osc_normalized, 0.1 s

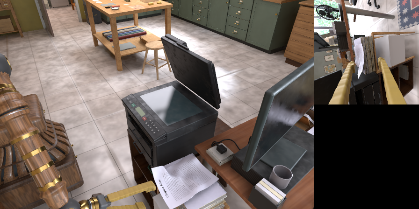R 505 -992 733, 90 0 -44, -44 0 -90, 100. Camera 311 -1480 1585, 38 71 -59, 87 -49 -3

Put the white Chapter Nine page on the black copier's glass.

[0.001, -0.001, -0.004, 0.003, -0.005, 0.001, -0.43]
